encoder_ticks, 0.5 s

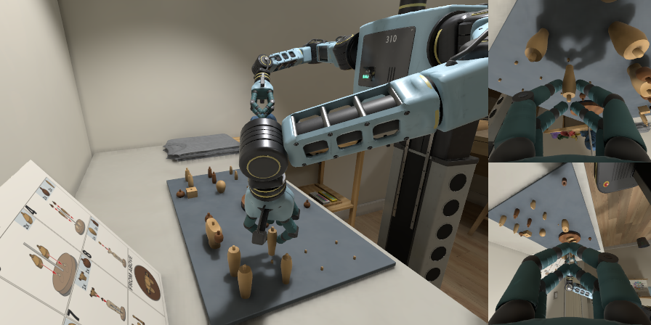R joints 60 99 -70 124 -54 56 25, 381 -263 1005, 16 65 -74, -97 24 0, 0, tips 19 -5 129, 19 5 130, -19 5 130, -19 -5 130. L joints 76 49 -96 71 -65 75 -14, 494 247 861, -22 -42 -88, 88 -47 1, 15, tips 19 15 131, 19 -16 131, -19 -10 128, -19 9 128. Torso joints 720. Base. Camera 634 685 1165, -18 -93 -34, -98 19 -2
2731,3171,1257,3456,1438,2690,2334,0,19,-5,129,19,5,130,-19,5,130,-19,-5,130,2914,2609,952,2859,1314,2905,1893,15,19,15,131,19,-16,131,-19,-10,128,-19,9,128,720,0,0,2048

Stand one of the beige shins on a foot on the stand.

2731,3171,1257,3456,1437,2691,2334,0,19,12,119,19,-20,113,-19,-21,112,-19,20,113,3028,2652,949,3121,1289,2829,2283,0,19,9,129,19,-8,128,-19,-9,128,-19,9,128,719,0,0,2048
